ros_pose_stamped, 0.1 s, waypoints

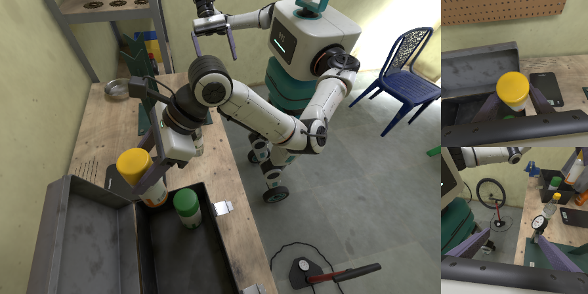R 384 -45 238, -12 74 -67, 99 9 -7, 128. L 679 467 296, 65 6 -75, 11 -99 1, 65. Camera 554 710 673, -14 -58 -80, -97 22 1
right_pose: {position: {x: 0.3841, y: -0.0447, z: 0.2381}, orientation: {x: -0.625, y: -0.665, z: -0.250, w: 0.322}}
right_gripper: {position: 0.1280}
left_pose: {position: {x: 0.6789, y: 0.4671, z: 0.2964}, orientation: {x: -0.935, y: -0.052, z: -0.351, w: 0.015}}
left_gripper: {position: 0.0649}

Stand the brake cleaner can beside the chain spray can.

right_pose: {position: {x: 0.3838, y: -0.0448, z: 0.2382}, orientation: {x: -0.625, y: -0.665, z: -0.250, w: 0.322}}
left_pose: {position: {x: 0.6801, y: 0.4983, z: 0.2753}, orientation: {x: -0.934, y: -0.035, z: -0.355, w: 0.012}}
left_gripper: {position: 0.0515}
